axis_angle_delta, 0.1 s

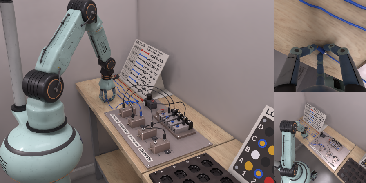R 414 259 9, 4 19 -98, -27 -94 -19, 22, tips 0 -19 147, 16 10 147, -17 10 146. Camera -279 -1015 755, 53 73 -44, 81 -59 -2

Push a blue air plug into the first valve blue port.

position: 0.0 0.0 0.0; gripper: 2.2; thumb: 0.0 0.0 0.0; index: 0.0 0.0 0.0; middle: 0.1 0.0 0.1
